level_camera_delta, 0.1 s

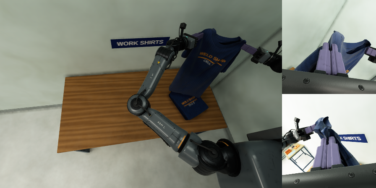R 627 510 574, -83 -1 56, 52 34 78, 3. L 384 512 644, 85 0 53, 50 -35 -79, 4. Base. Camera 1271, 7 89 44, 100 -8 0

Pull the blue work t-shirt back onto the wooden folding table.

R500500500500500500497 L500500500500500500502 B492560455
